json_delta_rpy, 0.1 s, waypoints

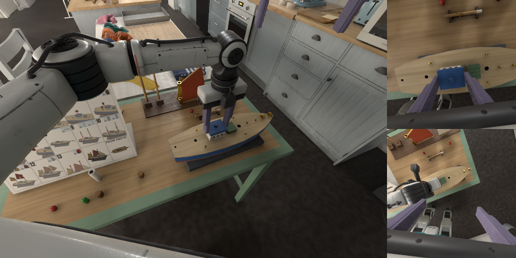R 501 -121 474, 0 0 -100, 0 -100 0, 128. L 511 -6 153, 0 0 -100, 52 -85 0, 64. Base. Head 9 51. Camera 145 12 572, 62 10 -77, 16 -99 0

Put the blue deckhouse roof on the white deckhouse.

{"right": {"position": {"x": -0.6, "y": -0.2, "z": -0.5}}, "left": {"position": {"x": 0.0, "y": 0.0, "z": -3.2}, "rotation": {"roll": -0.2, "pitch": 0.0, "yaw": -0.6}, "grip": 0.46}, "base": {"forward": 0.8, "left": 0.0, "turn_left": 0.0}}
